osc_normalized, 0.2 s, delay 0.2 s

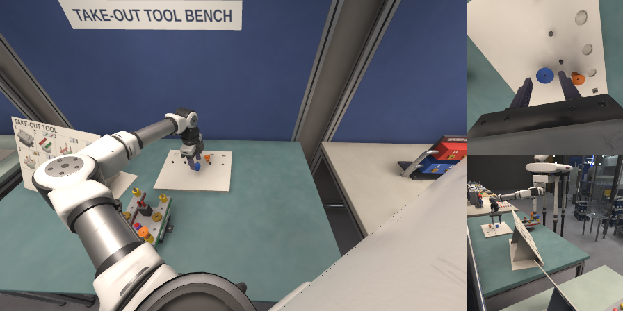R 788 -154 67, -1 0 -100, 73 -68 -1, 52. Base. Camera 242 -40 628, 62 -35 -70, -49 -87 0

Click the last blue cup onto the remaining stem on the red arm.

[0.000, -0.002, -0.043, 0.000, 0.000, 0.000, 0.05, 0.000, 0.000, 0.000]
